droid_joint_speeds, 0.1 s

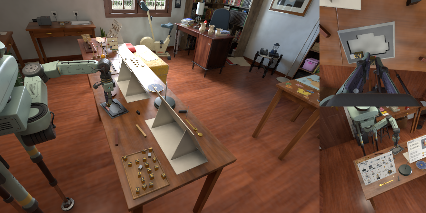R joints -96 107 79 111 -110 -93 -22, 575 269 87, 0 -1 -100, 9 -100 1, 14. Torso joints 551. Base. Camera 457 -680 746, 37 71 -60, 90 -42 6

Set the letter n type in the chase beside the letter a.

[-0.04, 0.06, 0.16, -0.16, -0.02, 0.13, -0.16, 0.92, 0.009, 0.000, 0.000, 0.00]
